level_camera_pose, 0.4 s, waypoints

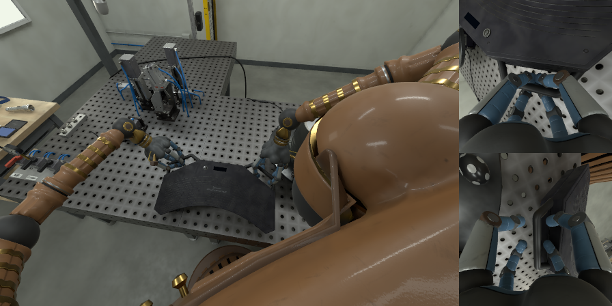R 173 708 388, -18 93 -31, -96 -24 -16, 63, tips 0 -42 179, 43 0 179, -1 41 178, -42 0 179. L -240 712 456, 59 81 -4, -35 21 -91, 2, tips 0 11 177, 9 1 179, 0 -11 179, -7 0 177. Camera 845, 0 81 59, 100 0 0
R543677347482593469404476484063t500500500i500500500m500500500r500500500 L440678364559581496465521409002t500500500i500500500m500500500r500500500

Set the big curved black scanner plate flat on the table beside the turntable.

R543676347483594469404477483076m503513503 L440677364559580496465521409000t500474481i459500464m500543463r538501467
